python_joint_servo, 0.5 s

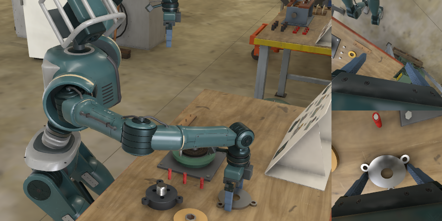R joints 96 47 -106 74 -83 80 -132, 550 -330 14, 0 0 -100, 38 93 0, 110. L joints -1 126 29 109 133 -99 33, 325 328 295, 0 0 -100, 0 100 0, 110. Torso joints 326. Base. Camera 371 -1418 822, -3 90 -44, 100 4 2
right.servo_j([1.678, 0.819, -1.847, 1.295, -1.444, 1.401, -2.300])
right.gripper.move(0.110)
left.servo_j([-0.013, 2.198, 0.500, 1.906, 2.328, -1.733, 0.571])
left.gripper.move(0.110)
torso.move(0.326)
base.move(0.000, 0.000, 0.000)

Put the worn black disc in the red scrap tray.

right.servo_j([1.804, 0.824, -1.793, 1.465, -1.408, 1.538, -2.135])
